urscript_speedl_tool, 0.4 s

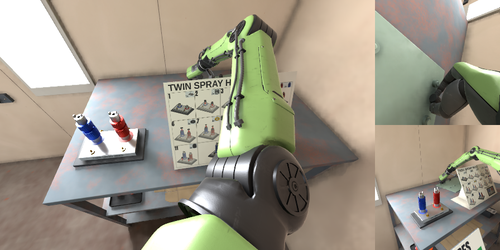R 52 482 740, 25 82 52, -97 20 16, 8, tips 15 31 124, 15 64 125, 7 44 65, -10 42 58. Base. Head -52 50. Camera 1347, 0 77 64, 100 0 0

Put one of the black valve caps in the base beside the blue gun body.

speedl(in_tool([-0.026, -0.010, -0.039, 0.00, 0.00, 0.00]), a=5)
rq_move(255)
set_thumb([0.002, -0.006, 0.002])
set_index([0.001, 0.004, 0.000])
set_middle([0.000, 0.000, 0.002])
set_ring([0.000, 0.000, 0.000])
set_base([0.000, 0.000, 0.000])
set_head([0.00, 0.00])
